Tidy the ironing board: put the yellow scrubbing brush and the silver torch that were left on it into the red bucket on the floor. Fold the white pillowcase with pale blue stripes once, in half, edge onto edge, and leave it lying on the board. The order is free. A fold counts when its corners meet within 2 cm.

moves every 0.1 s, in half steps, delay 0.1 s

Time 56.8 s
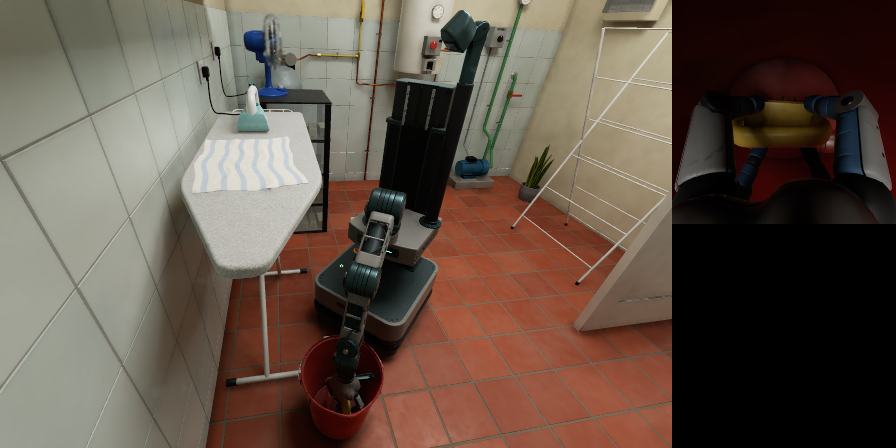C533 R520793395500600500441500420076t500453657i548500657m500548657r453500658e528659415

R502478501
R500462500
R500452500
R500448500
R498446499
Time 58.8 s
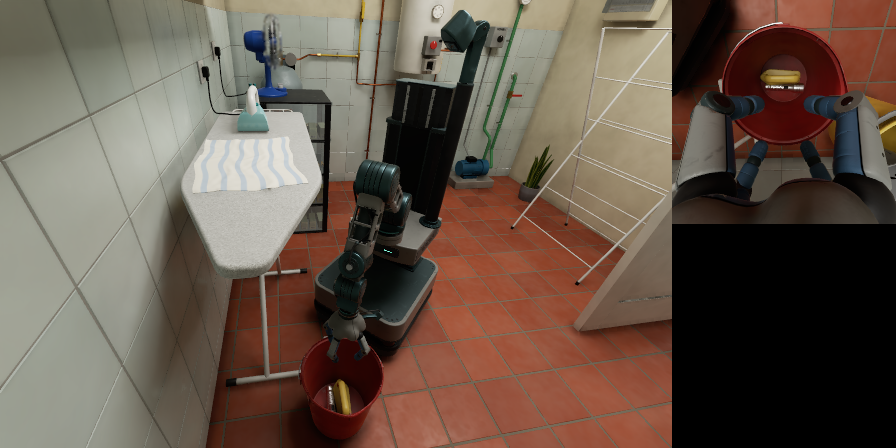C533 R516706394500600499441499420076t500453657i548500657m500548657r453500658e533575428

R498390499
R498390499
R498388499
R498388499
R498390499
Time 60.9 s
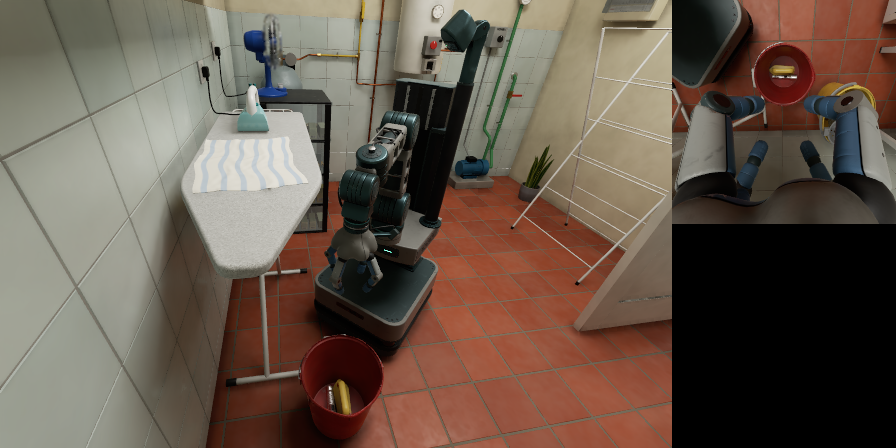C533 R516637394500600500440500420076t500453657i548500657m500548657r453500658e547558458

R500464500e500462500
R500456500e500458500
R500448500e500456500
R500446500e500456500
R500454500e500458500
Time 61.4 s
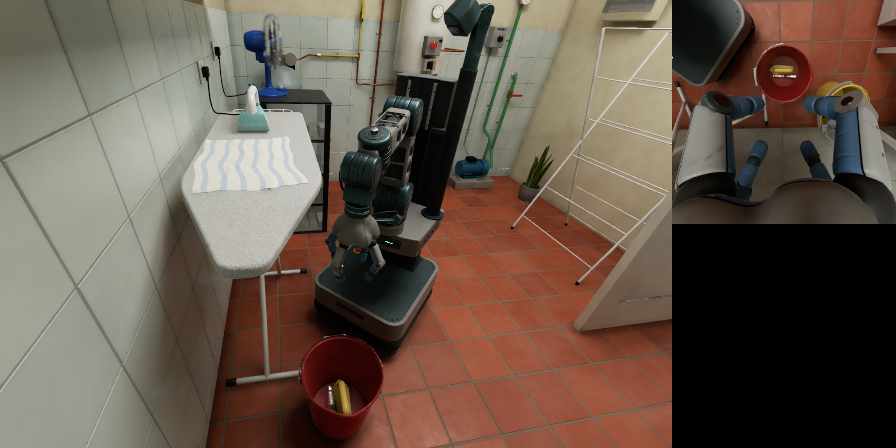C533 R516625394500600500440500420076t500453657i548500657m500548657r453500658e547546459

R500460500e500458500
R500460500e500458500
R500458500e500458500
R500456500e500458500
R500458500e500458500
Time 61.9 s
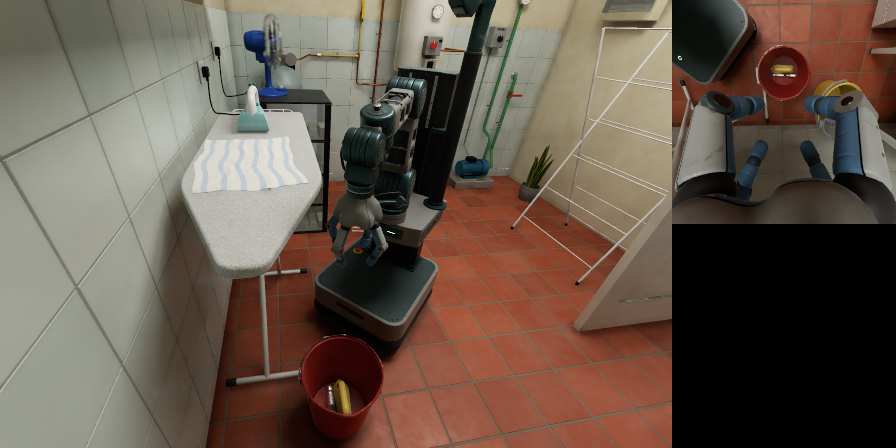C533 R516614394500600500440500420076t500453657i548500657m500548657r453500658e547537459

R500458500e500458500
R500460500e500458500
R500460500e498458499
R500458500e500458500
R499458502e500458500
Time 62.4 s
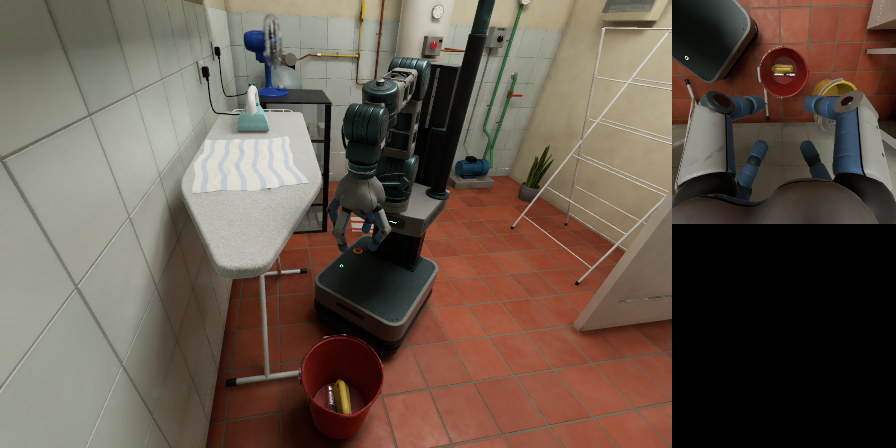C533 R516602394500600500440500420076t500453657i548500657m500548657r453500658e547523459

R500456500e500458500
R500458500e500458500
R500460500e499458497
R500458500e501458498
R500456500e500458500
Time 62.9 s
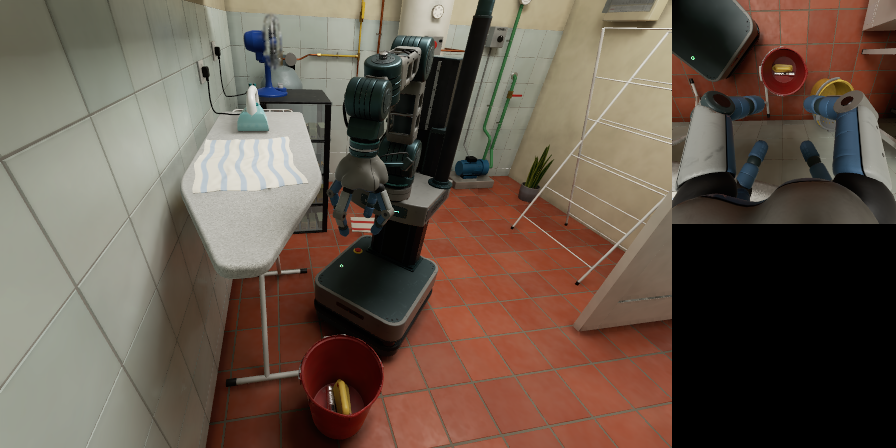C533 R516591394500600500440500420076t500453657i548500657m500548657r453500658e547512458

R500456500e500458500
R499458502e498458499
R500460500e498458499
R500460500e498458499
R500458500e500458500
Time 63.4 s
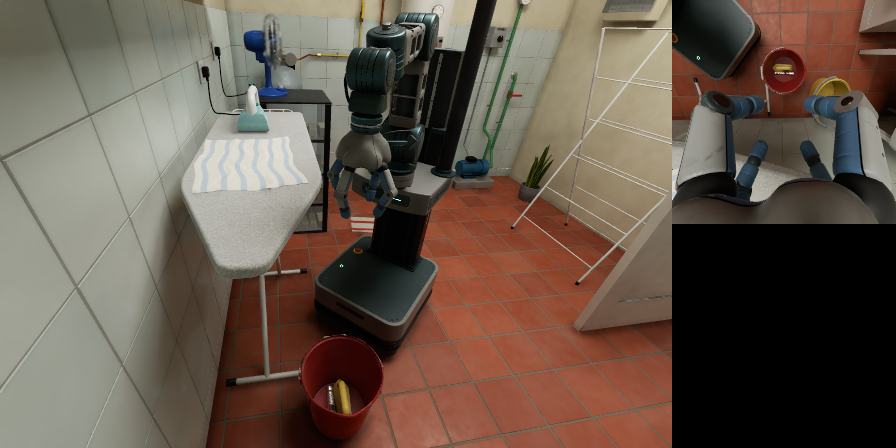C533 R516580394500600500440500420076t500453657i548500657m500548657r453500658e547501459

R500456500e500458500
R500458500e501458498
R500460500e501458498
R500462500e498458499
R500468500e498458499
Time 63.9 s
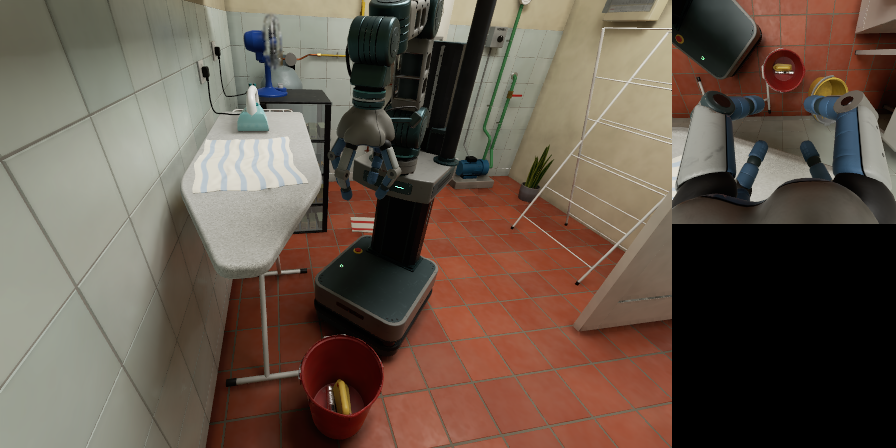C533 R516568394500600500440500420076t500453657i548500657m500548657r453500658e547489458

R499476502e499466497
R499484502e501480498
R500492500e500494500
hold
hold
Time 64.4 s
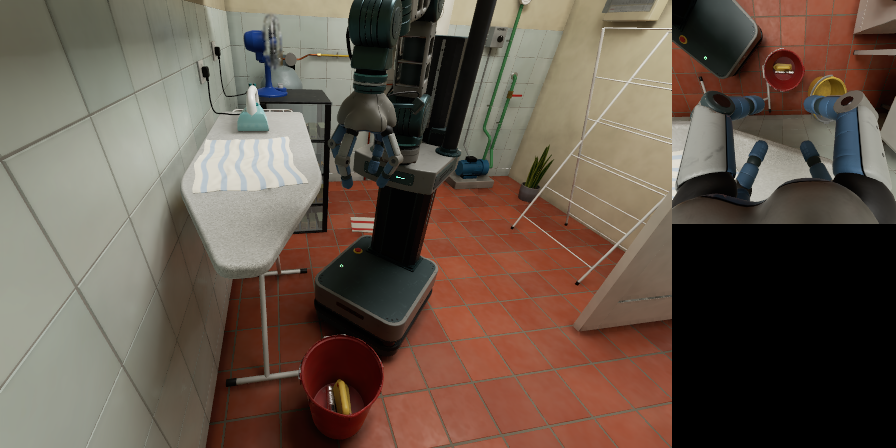C533 R516564395500600500440500420076t500453657i548500657m500548657r453500658e547484458

hold
Rr499500500
Rt500494502i508500502m500506502r490500502
Rt500480504i533500502m500520504r468500502
Rt500465502i560500491m500534502r447500494
Rt500464499i558500486m500534500r438500482
Rt500476497i541500484m500529496r457500484
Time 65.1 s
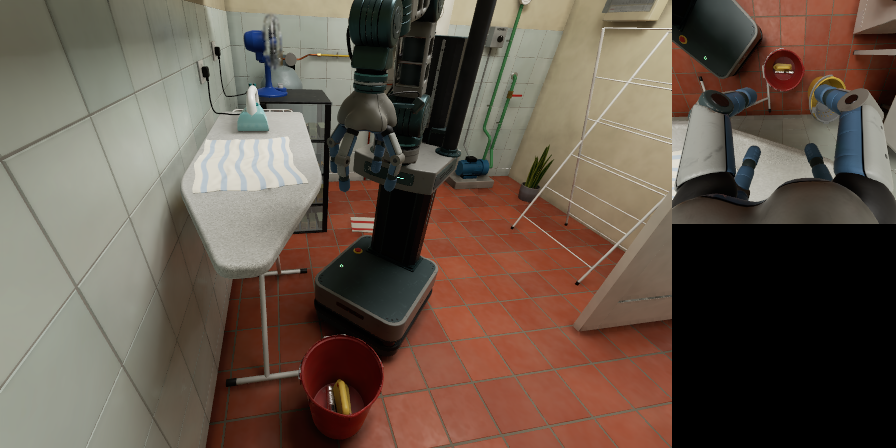C533 R516564394500600500440500420126t500426661i588500657m500571661r415500658e547485458

Rt500487497i522500487r475500487
Ri511500492r490500493
Ri509500493r492500493
R499500502t500504500m500495500r495500495
R491500513500504500500t500511500m500488500
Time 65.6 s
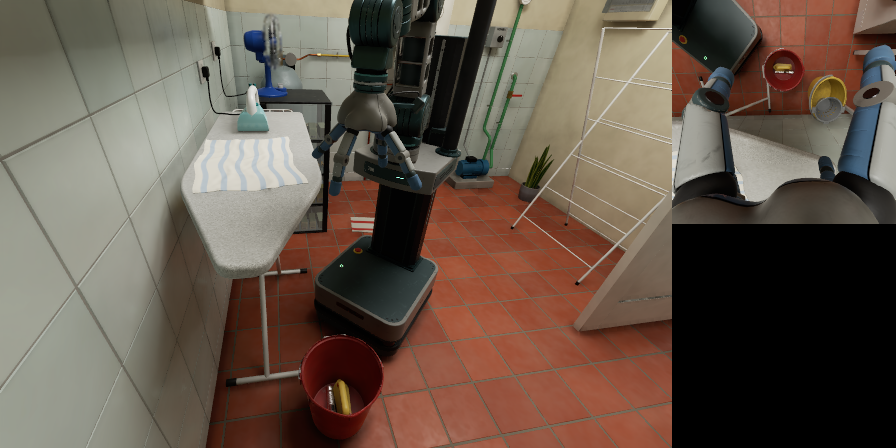C533 R516564394500600500440500420160t500407658i622500640m500593657r378500640e547485458

R483500529500510500500t500511499m500488500
R467502553500516500500t500510499m500489499
R455504571500522500500t500511500m500489500
R445504586500528500500t500512500m500488500
R441502596501530498500t500512500m500488500
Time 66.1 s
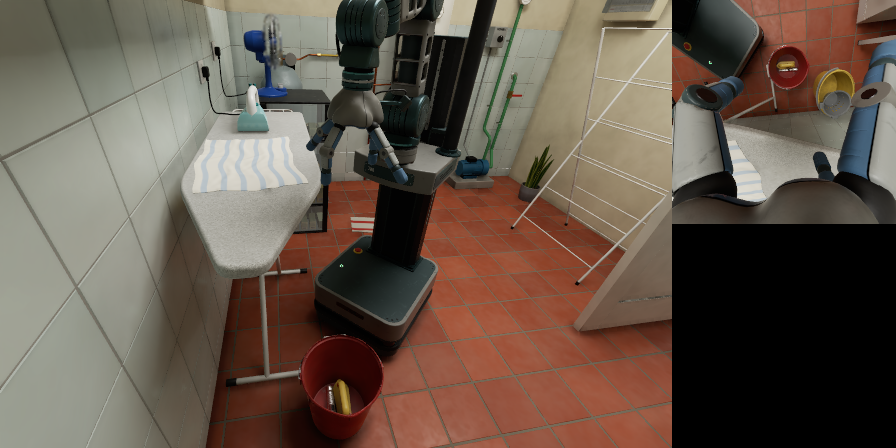C533 R508565407500600499430499429132t500425658i624500638m500576657r376500638e548484467

R442502598503530499500t500511500m500488500
R442504598502532501500t500512500m500488500
R444504599502532501500t500512500m500488500
R444502602503532499500t500512500m500488500
R444502602503532499500t500512500m500488500
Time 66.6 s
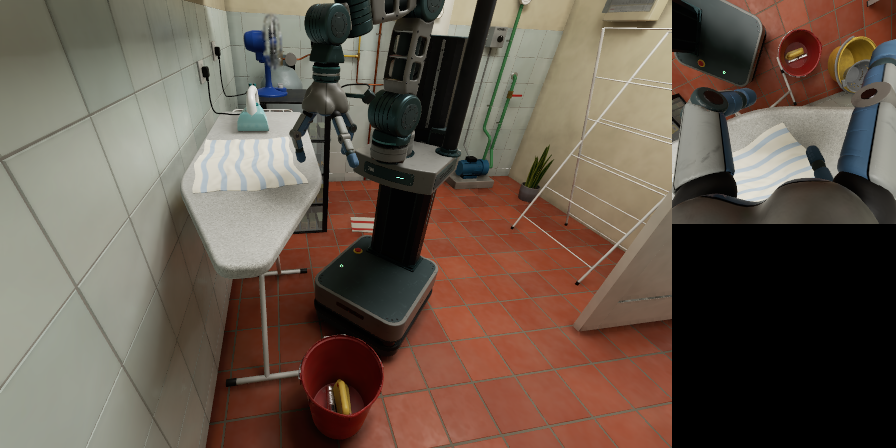C533 R494565431500600499414499449099t500442658i624500638m500560658r376500638e550484475

R447502602502532501500t500512500m500488500
R447500602502532501500t500512500m500488500
R449500603503532499500t500512500m500488500
R449502606503532499500t500513500m500487500
R450504604502532501500t500513500m500488500
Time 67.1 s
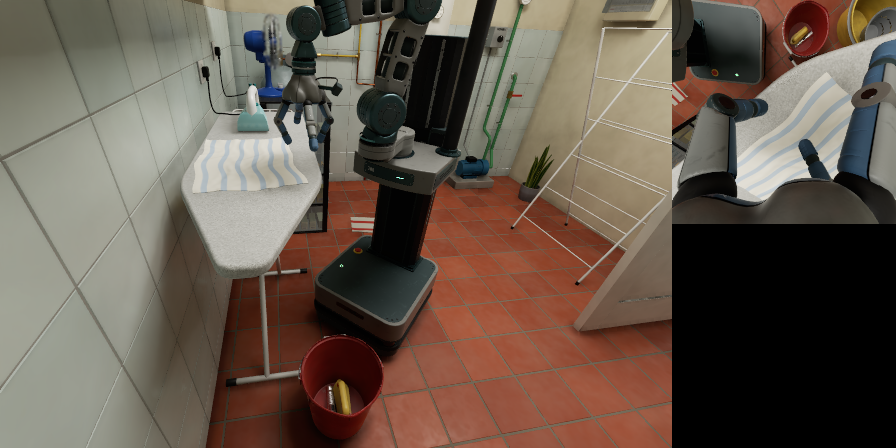C533 R479566461500600500402500479059t500462658i624500638m500540658r376500638e547485477

R452506605502532501500t500506500m500488500
R455508604500532500500t500505500m500494500
R456510606500532500500t500501500
R456512606502532501500t500506498i499500501m500494497r501500501
R456514606503532499500t500501500i500500499m500498500r500500501
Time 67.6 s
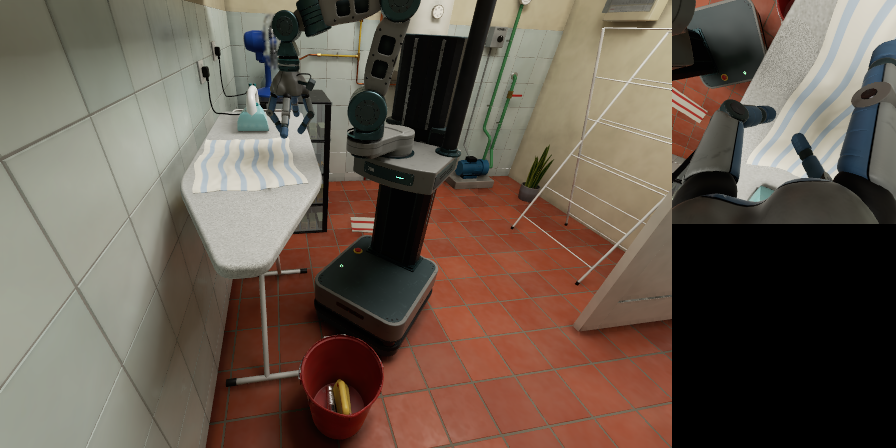C533 R467568489500600499400500509037t500473658i624500638m500529658r376500638e534485480

R459516605503532499500t500504499i499500501m500494498r501500501
R464516598502528501500t500505498i496500504m500491497r504500504
R467514586502526501500t500499501i501500500m500501501r499500500
R475510563502520501500t500497501
R484506542502512501500
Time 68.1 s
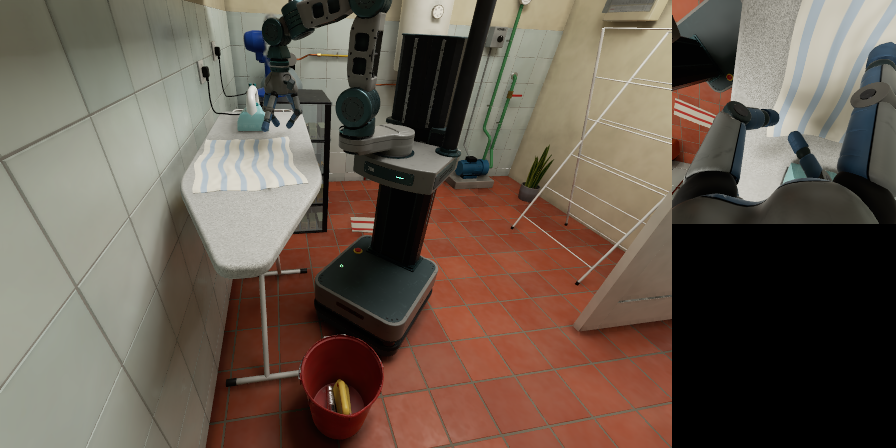C533 R457572515501600500406501535027t500477657i622500640m500522656r377500640e518484489

R494502520502506501500
Rt500499500
R498500499
hold
R500502500
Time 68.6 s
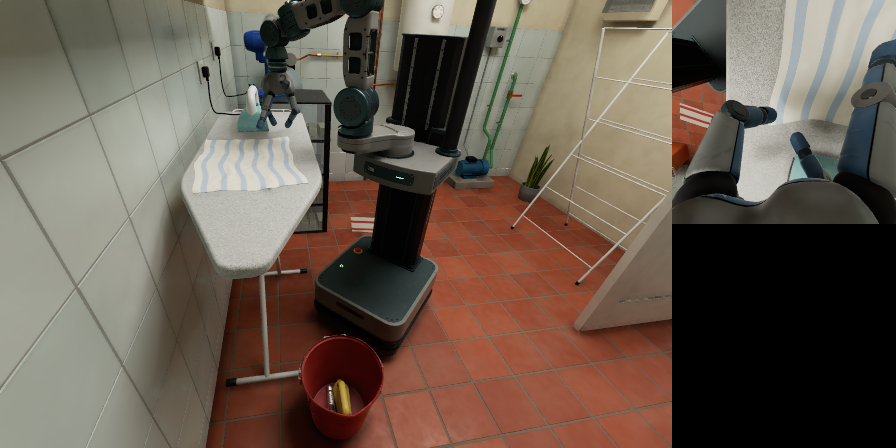C533 R455573518500600500408500539033t500474657i624500638m500526658r376500638e517484490

R501516498
R499532497
R499540497
R499542497
R501536498
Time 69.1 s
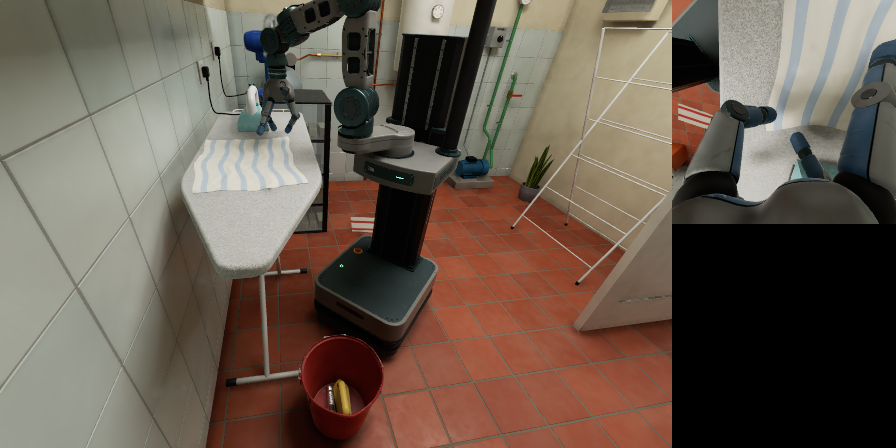C533 R455580518501600500408501538034t500473657i624500638m500526658r376500638e514484491

R501530498
R500516500
R500506500
hold
hold
R500502500t500505500m500496500
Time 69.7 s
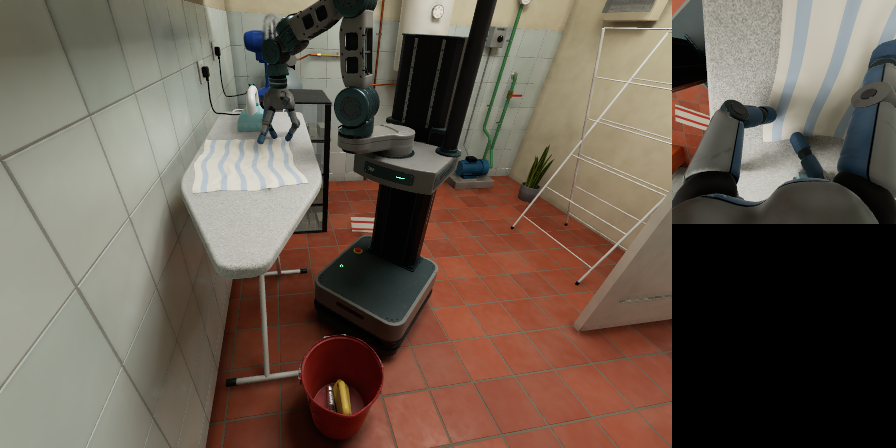C533 R455584518500600500408500538033t500473657i624500638m500526657r376500638e512484491

hold
Rt500505500m500496500
R503502499t500505500m500495500
Rt500505500m500495500
Rt500505500m500495500
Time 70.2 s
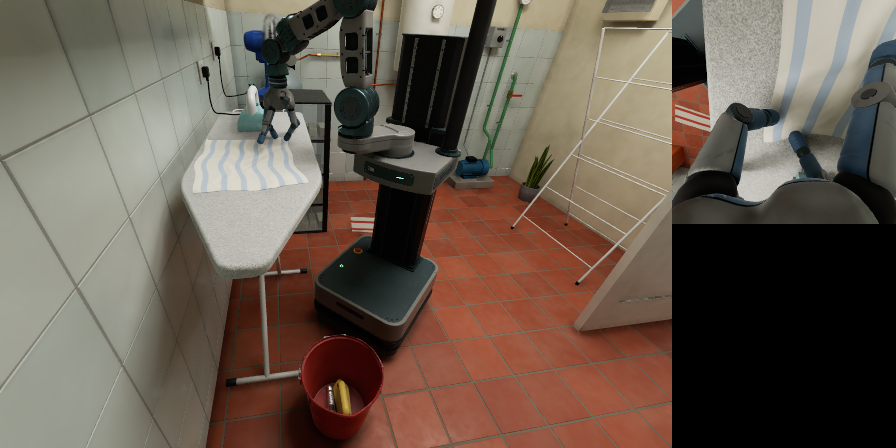C533 R455584518500600500408500538022t500480658i624500638m500521658r376500638e512484491

Rt500505500m500495500
Rt500505500m500495500
Rt500505500m500494500
R500500500t500506500m500494500
Rt500506500m500494500
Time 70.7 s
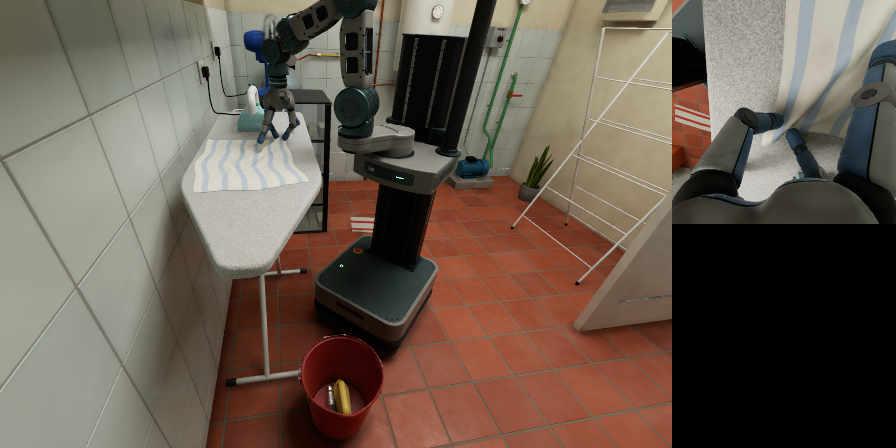C533 R455584518500600500408500538008t500488658i624500638m500515658r376500638e512484491

Rt500506500m500494500
R503500499t500506499m500494499
Rt500506499m500494499
Rm500497499
Rt500505497i499500501m500492496r501500501
Rt500509495i496500504m500486493r504500504
